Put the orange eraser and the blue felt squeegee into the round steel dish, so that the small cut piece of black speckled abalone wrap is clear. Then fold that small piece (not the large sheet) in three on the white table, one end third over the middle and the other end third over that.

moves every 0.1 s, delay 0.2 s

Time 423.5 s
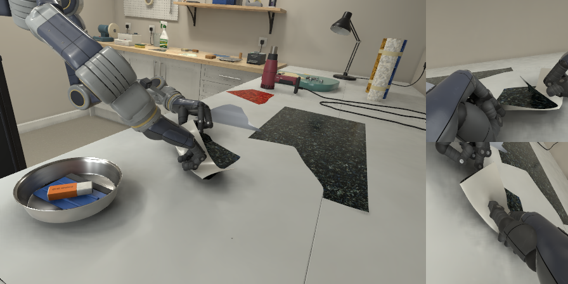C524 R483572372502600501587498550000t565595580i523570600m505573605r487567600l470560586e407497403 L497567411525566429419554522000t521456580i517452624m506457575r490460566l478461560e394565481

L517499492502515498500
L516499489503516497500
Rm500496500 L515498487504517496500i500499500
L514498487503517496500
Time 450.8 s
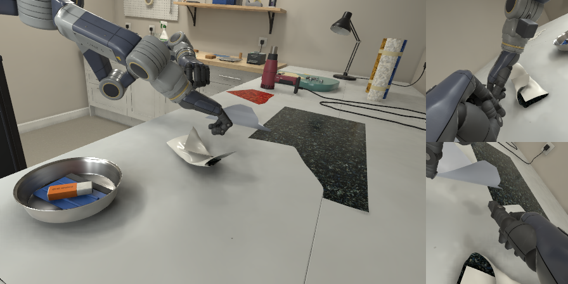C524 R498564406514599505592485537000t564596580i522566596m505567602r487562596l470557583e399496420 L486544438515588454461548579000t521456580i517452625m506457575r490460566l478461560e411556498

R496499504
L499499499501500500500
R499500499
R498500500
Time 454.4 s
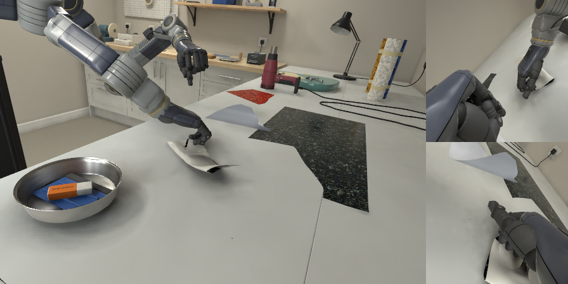C524 R489573402515599507589484543000t564596580i523564594m505565601r489561598l470556583e399500419 L486539447520591463458542580000t521456580i518452625m506457575r490460566l478461560e413555501

R513509460500507502500i499502503m500505504
R508508465
L501501497
R504507474i500500501r497498499 L501501498
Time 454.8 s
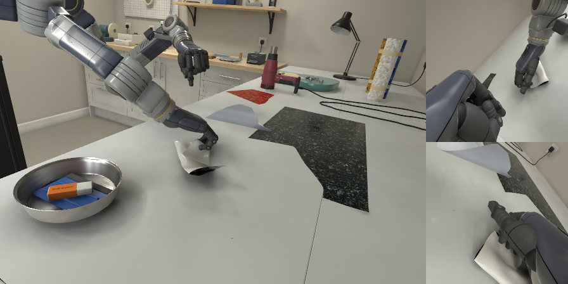C524 R492573396515599506589483542000t564596580i522566597m505568601r489565597l470556583e402501415 L486539446520591463458542581000t521456580i518452625m506457575r490460566l478461560e414555500

R504508474m500502504r497497498
R502508477
R499507483i501499500
R497506489m500501504r497496497
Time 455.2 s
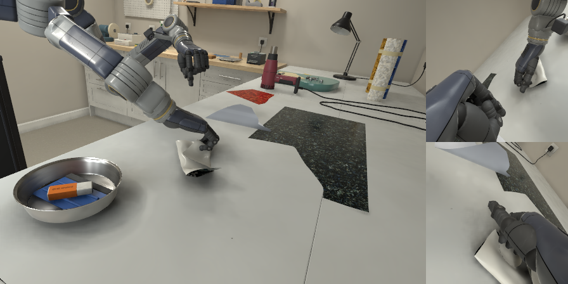C524 R492573396515599506589484542000t564596580i522566597m504569601r489565598l470556583e401501415 L486539446520591463458542581000t521456580i518452625m506457575r490460566l478461560e413555500

R495505494m501501504l500500499
R493504498r497495497
R492503502i500499499m501500503r498495497 L498499499
R492501506m501500503r499494496l501500500
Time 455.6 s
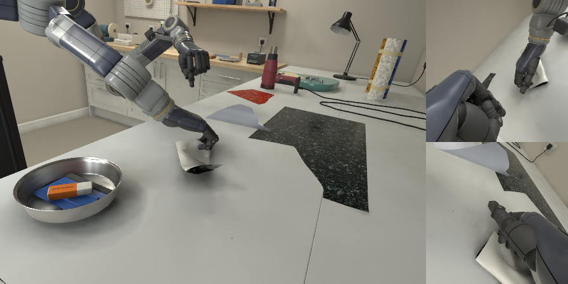C524 R492573397515599505591484539000t564596580i523566597m504569602r487565597l469556583e400500418 L487540445519591463458542581000t521456580i518452625m506457575r490460566l478461560e413555500

R492499507e495495508
R493496509m501499501e497493506 L498499501
R495493509r501494497
R498488509m500498499l501501502
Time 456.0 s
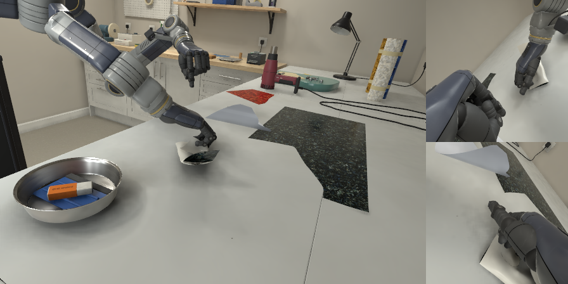C524 R490571400515599505592485537000t564596580i523565596m505569605r485564597l470556582e398498422 L487539445520591463458542581000t521456580i518452625m506457575r490460566l478461560e413555500

R502484510m499499497r501495497
R506483511
R510483511r501497496l500502503
R514485509
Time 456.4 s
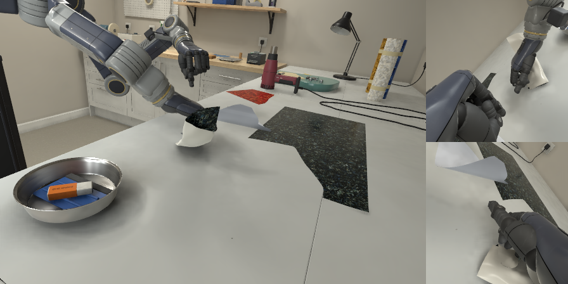C524 R491565404514599505592485537000t564596580i523565596m505568602r486561596l470555581e397495423 L487539446520591463458542581000t521456580i518452625m506457575r490460566l478461560e413555500

R515489508r501499497l500502504
R511493506r501499498l500503504
R504496503r501499498
hold
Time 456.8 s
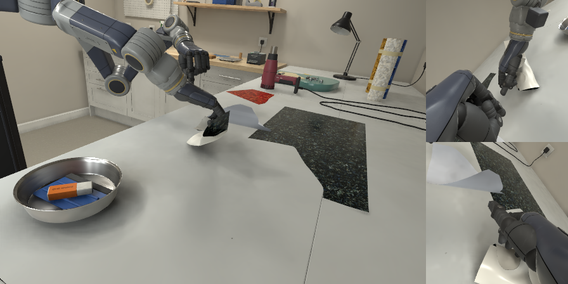C524 R498560407513599505592485537000t564596580i523565596m505568602r487562595l470556583e399495421 L487540445519591463458542581000t521456580i518452625m506457575r490460566l478461560e413555500

R499499500r500499498
Rl500502501
Rr500499499
Rl500502500
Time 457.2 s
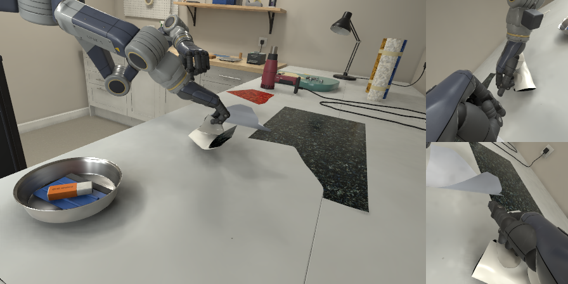C524 R498560408514599505592485537000t564596580i523565596m505568602r488563595l470557584e399495420 L487539445520591463458542581000t521456580i518452625m506457575r490460566l478461560e413555500

hold
Rl500501500
hold
R495500497501498500500r499498499
R486500491503494501500e505494494
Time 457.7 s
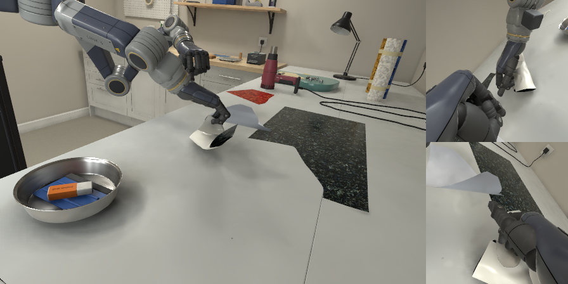C524 R498560408514599505592485537000t564596580i523565596m505568602r488563596l470557583e399495420 L487539445520591463458542581000t521456580i518452625m506457575r490460566l478461560e413555500

R479501487505491503500e506492491 L497502496498500500500
R476504485507489504500r500498499l500500501e508495486 L493508485492500502500
R477507486510489506500 L489513476487499504500
R481510488512491508500 L488516473485499504500
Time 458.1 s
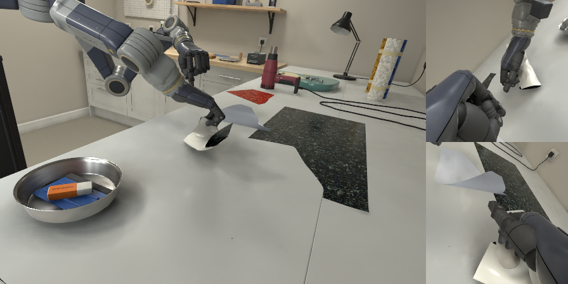C524 R492561404510599512588485545000t564596580i523565596m505568602r487563596l470557583e401492417 L486540444519590460458544579000t521456580i518452625m506457575r490460566l478461560e411557498

R486514491513492509500 L489517473484499504500
R491517495514495509500 L490517473485499504500
R494515497512498508500r500497498 L492516472489499503500
R496508498506499505500l500500501 L495516471
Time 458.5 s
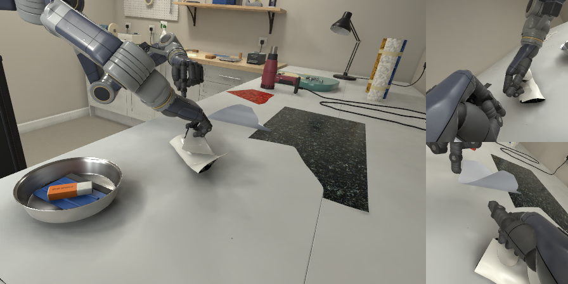C524 R485567401495594533583485554000t564596580i523565596m505568602r487564597l470557583e406496404 L481548430513578439452559565000t521456580i518452625m506457575r490460566l478461560e399563488

R496504499502500502500 L498515471498500500500
Rr500495497 L500513472
L500510477
L500505488
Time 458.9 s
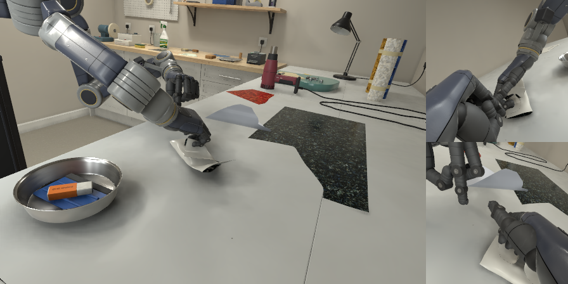C524 R484568401492592539582484554000t564596580i523565596m505568602r487565597l470557584e407498400 L480554419512575435451561562000t521456580i518452625m506457575r490460566l478461560e395564484

Rl500500499
Rr500494496
R496503498
hold
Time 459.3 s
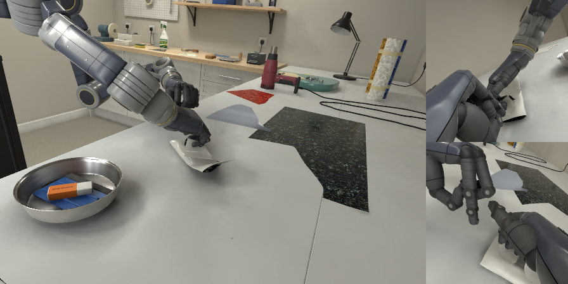C524 R484568401492592539582484555000t564596580i523565596m505568602r487564597l470557582e407498400 L480557415512575435451561562000t521456580i518452625m506457575r490460566l478461560e395564484

Rl500500501 L498499499
Rr501494496 L498499498
hold
Rl501499501 L498499498
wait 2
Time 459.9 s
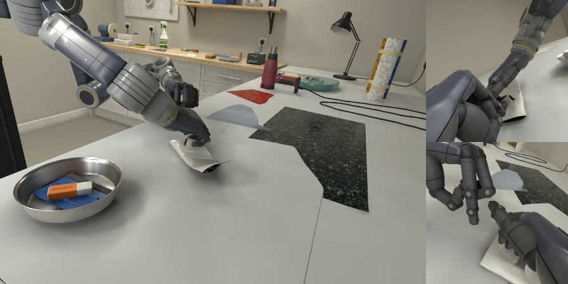C524 R484568401492592539582484555000t564596580i523565596m505568602r488562596l470557583e407498400 L480557414512575435451561562000t521456580i518452625m506457575r490460566l478461560e395565484

L496501498499492501500
Rr499496498 L494502496498485503500
L492502494498482503500
L493502493498482503500
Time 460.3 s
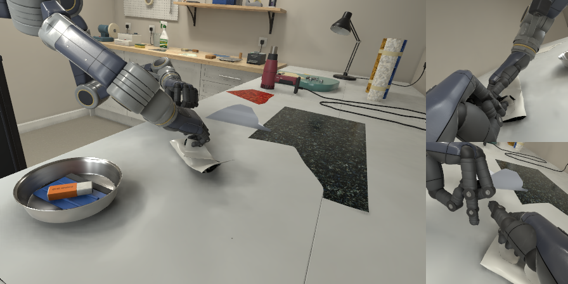C524 R484568401492592539582484554000t564596580i523565596m505568602r488562596l470556583e407498400 L480557414516575435445561557000t521456580i518452625m506457575r490460566l478461560e389566481

Rr500497498 L494502493497482503500
L496503493497482503500
L497505491497482503500
Rr499497498 L499506489497483502500
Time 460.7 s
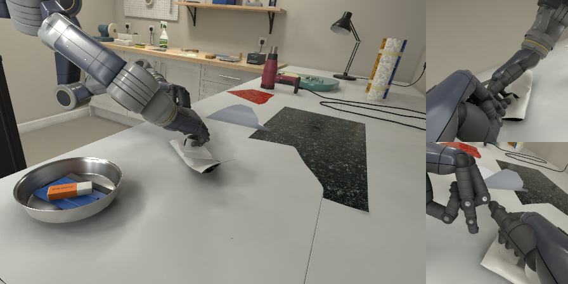C524 R484568401492592539582484555000t564596580i523565596m505568602r488562596l470556583e407498400 L478558411529573439429560537000t521456580i518452625m506457575r490460566l478461560e376566475

L501508487496483502500e489498493
L503509486496484502500e492498488
Rr500498498 L504510487497489501500
Rt501499500 L504512488499494500500m500499500
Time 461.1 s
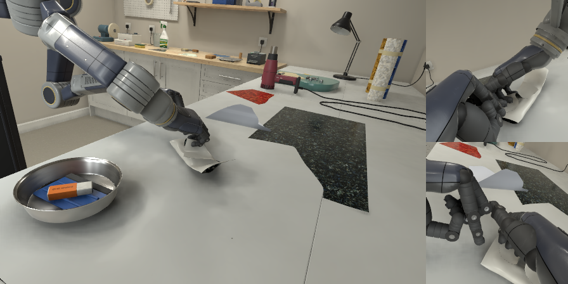C524 R484568401492592539582484555000t563597580i523565596m505568602r487562596l470556583e407498400 L479562406542572444420558514000t521456580i518452625m506457574r490460566l478461560e370565471

L503513491
Rl500500499 L503512495
R500503499t502499500 L501508497
R505502499 Li499499500
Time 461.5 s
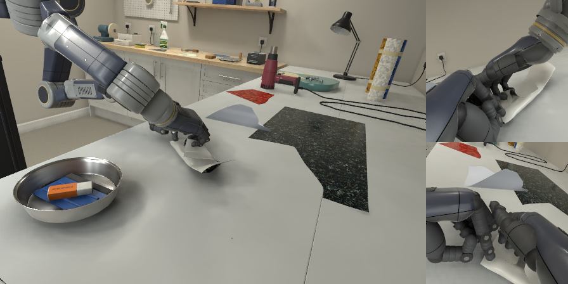C524 R484568401492592539582484555000t563596580i523565596m505568602r488563596l470557583e407498400 L481567402546571446419558506000t521456580i518453624m506456574r490460566l478461560e371565470

R509500498499502500500
R512498498498503499500
R514497499497505498500r500499499l500500501 Li499498501
R515496500495507497500
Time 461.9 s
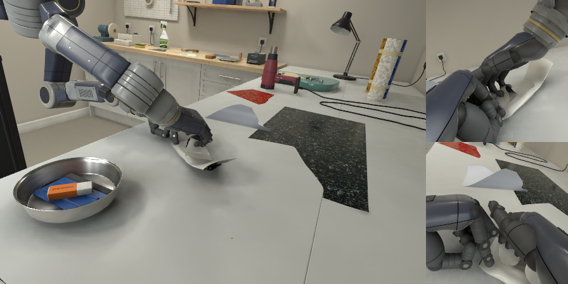C524 R487568402492592538582484554000t565596580i523565596m505568602r488561595l470556582e408500397 L481567402546571446419558506000t521456580i517453624m506456574r490460566l478461560e371565470

R516494501493508496500r500501500
R516493501492509496500r499502501l500500501 L499502499
R516491502492510496500r499504502
R516490502492509495500r499505503
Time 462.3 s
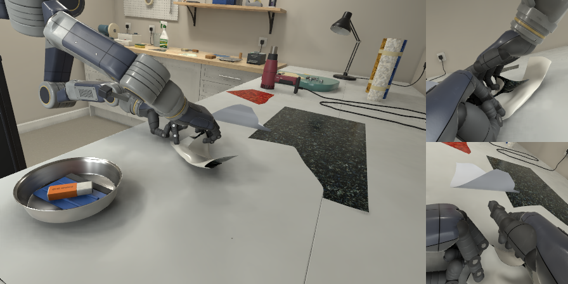C524 R493566403499595531586485548000t565596580i523565596m505568602r488559594l470557583e407498402 L481567402546571446419558507000t521456580i517452625m506456574r490460566l478461560e371565470

R512491500494506496500r499506503
R505494501r500504501 Li500504499
Rr501500500l500500499e500496500
R498499501 Li501504499
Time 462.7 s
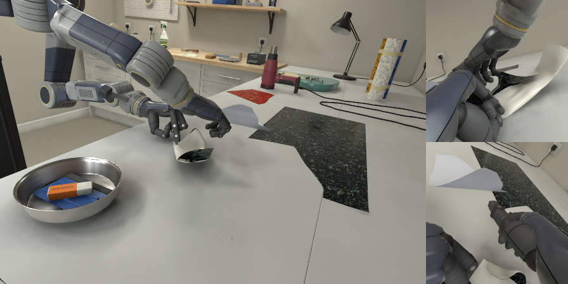C524 R499563403506597522590485541000t565596580i523565596m505568602r487564597l470556584e405497407 L481567401546571446419558507000t521456580i517449626m506456574r490460566l478461560e371565470

L498502500i501505499
hold
Li501506498
R499499498500501500500 Li501507498
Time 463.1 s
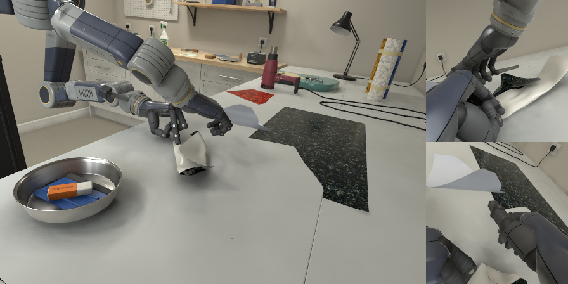C524 R499563403506597522590485541000t565596580i523565596m505568602r488563597l470556583e405496407 L481567401546570446419558506000t521456580i517449626m506456574r490460566l478461560e371565470

R502495489498504499500
R506491478496508498500 Li501508497
R508489470495511498500
R508489466494513497500 L497503500
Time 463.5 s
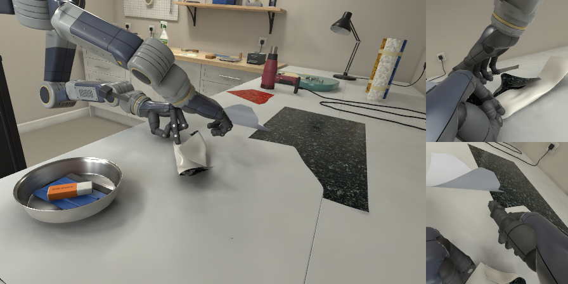C524 R500562400508598519592485537000t565596580i523565596m505568602r488563597l470556583e405495407 L481567401546570446419558506000t521456580i517450625m506456574r490460566l478461560e371565470

R502490464494512498500
R495493463495510499500e500496500 Li501506498
R490496463496510499500e501495500
R487499463496509499500e499498502
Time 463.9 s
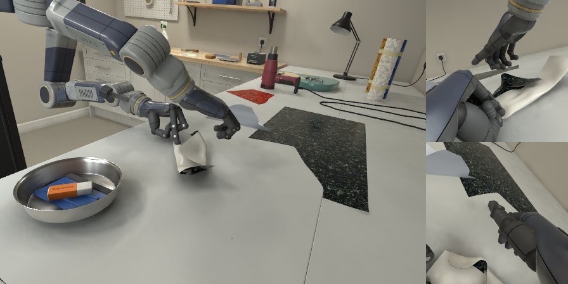C524 R502558385513599509597486521000t565596580i523565596m505568602r488563597l470556583e405494408 L482567401546570446419558506000t521456580i517451625m506456574r490460566l478461560e371565470

R483505468497507499500e499501502 Li501507497e501500501
R479513473498504499500e499505502 Li501508497
R479520481e500507499
R483524489
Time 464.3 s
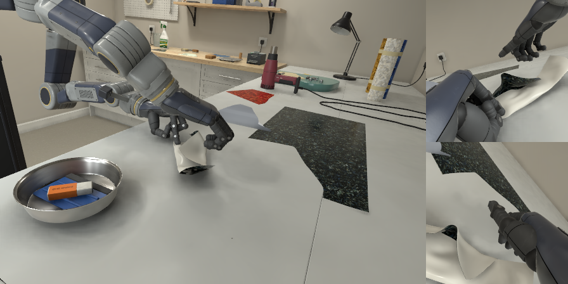C524 R495560368515599502598485510000t565596580i523565596m505568602r488563597l470556583e405494409 L481567401546570446419558506000t521456580i517451625m506456574r490460566l478461560e371565470

R489522495
R493520498 L497503500
R496515499r500499500 L499497500
R497513500 L501490500
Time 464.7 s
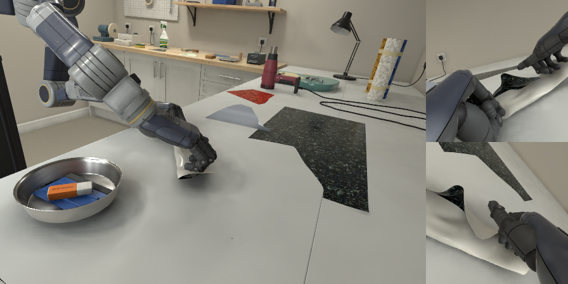C524 R490569365515599502598485510000t565596580i523565596m505568602r488563597l470556583e404498409 L481567401546570446419558506000t521456580i517452625m506456574r490460566l478461560e371564470

R498508500i500501500 L502486504501506500500
Rr500499499 L503483509502513499500i500502499e528506530
R498504500e501499498 L504481510502517498500e536503537
Rm500499500 L505482510502517498500i500499500e542496547
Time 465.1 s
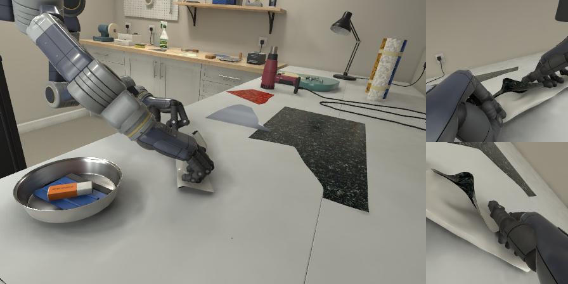C524 R489573365516599502598484510000t565596580i523566596m505569601r488563597l470556583e404501409 L483562403541571443420558515000t521456580i518457623m506456574r490460566l478461560e379565477

Rm500498501 L507484507503517498500i499496501e551485556
L509484504503518498500i499495502e558473559
L510486501502518498500e560462556
L512489500501518498500i500498501e559453550
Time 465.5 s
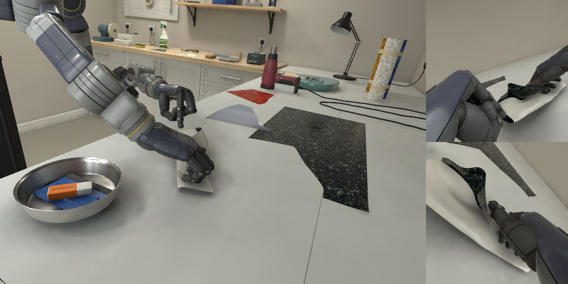C524 R490573365516599502598484510000t565596580i523566596m505568601r488563596l470556583e404500408 L485556406530573438428560535000t521456580i518455623m506456574r490460566l478461560e401559499

Rr499500500 L514491498502517498500e551455533
Rr499500501 L517491498502515498500e538469510
Rm501498501 L518490496501515498500
L518490494501516497500
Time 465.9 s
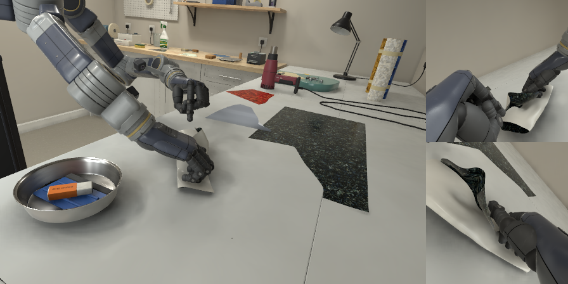C524 R490573365516599502598484510000t565596580i522565596m505568601r487563596l470556583e404500408 L491552405515574435441560555000t521456580i518452624m506456574r490460566l478461560e423542513

Rr501500500 L519491493501517497500
R497503501500500502500m500498501 L519491493501517497500
L514492494500513497500
R497504501500500501500i500500501 L506495497500506498500
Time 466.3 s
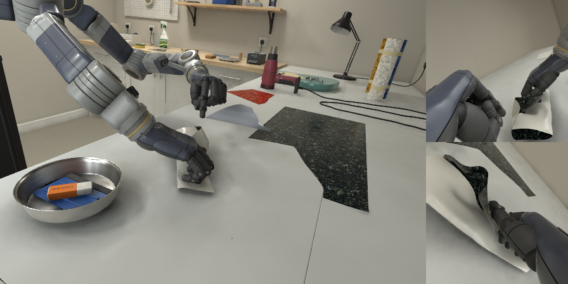C524 R490573365516599502598484509000t565596580i523565596m506568601r487563597l470556583e404500408 L499548403501575434459560568000t521456580i518453624m506456574r490460566l478461560e434537504

hold
Rm499498502
Rr500499500
hold
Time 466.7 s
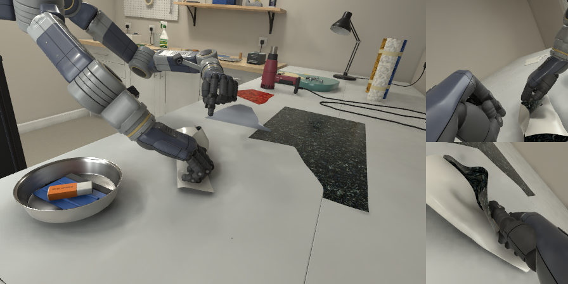C524 R490573365516599501598484509000t565596580i522565597m505568602r488563596l470556583e404500409 L502546402497575434467561572000t521456580i518452624m506456574r490460566l478461560e437536501

Ri500501500m500498501
L499500499
hold
L499500499
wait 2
L501503493
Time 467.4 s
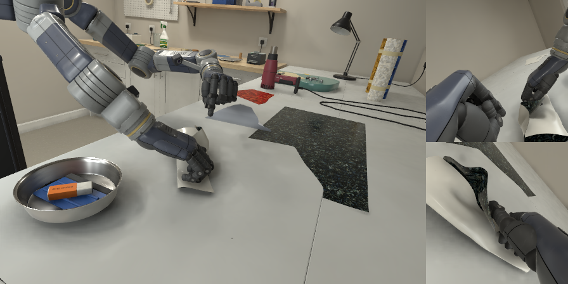C524 R490573365516599501598484509000t565596580i522565596m505568602r488563597l470556583e404500409 L502547402498575434466561571000t521456580i518452624m506456574r490460566l478461560e437536501

Rm500498500 L504506487
Rr499500499 L506507484
L505507484e508497487
L500507485e506498490
